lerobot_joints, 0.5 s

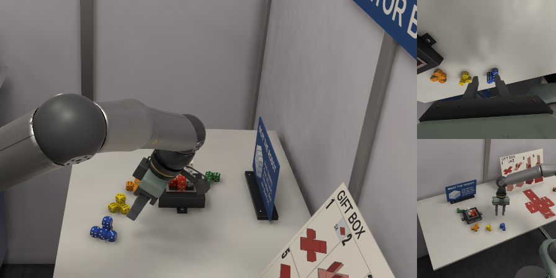R joints 94 53 64 102 -27 68 -113, 371 -309 79, 2 43 -90, -100 -1 -3, 37. Torso joints 521. Base. Camera -645 -651 843, 86 17 -48, 24 -97 9
{"j1.pos": 94.5, "j2.pos": 52.7, "j3.pos": 64.1, "j4.pos": 102.0, "j5.pos": -26.8, "j6.pos": 68.4, "j7.pos": -113.1, "grip.pos": 33, "t1.pos": 521.4, "forward.pos": 0.0, "left.pos": 0.0, "turn_left.pos": 0.0}

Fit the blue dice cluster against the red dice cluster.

{"j1.pos": 98.0, "j2.pos": 53.9, "j3.pos": 63.5, "j4.pos": 105.6, "j5.pos": -24.4, "j6.pos": 67.7, "j7.pos": -113.0, "grip.pos": 33, "t1.pos": 521.4, "forward.pos": -0.2, "left.pos": -0.1, "turn_left.pos": 0.0}
